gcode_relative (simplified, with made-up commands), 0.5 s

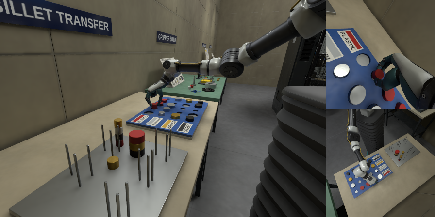R 470 -630 40, 0 0 -100, 100 0 0, 26, tips 15 25 124, 24 66 125, 6 66 125, -10 43 55, -22 42 51. Base. Camera 463 276 339, -5 -94 -34, -100 4 3

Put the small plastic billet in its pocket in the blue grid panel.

G91 G1 X0.3 Y-0.1 Z-11.7 A0.0 B0.0 C0.0 S11.7
